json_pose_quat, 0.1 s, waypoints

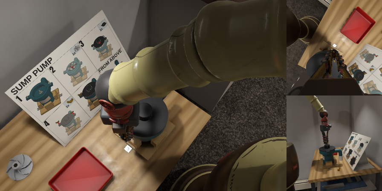R 435 245 203, 0 0 -100, 63 77 0, 12. Camera 208 336 942, 36 -25 -90, -59 -81 -1
{"arm": {"position": [0.435, 0.245, 0.203], "rotation": [0.002, -0.337, -0.942, -0.001], "gripper": 0.012}}

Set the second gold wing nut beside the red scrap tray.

{"arm": {"position": [0.435, 0.245, 0.221], "rotation": [0.002, -0.337, -0.941, -0.001], "gripper": 0.000}}
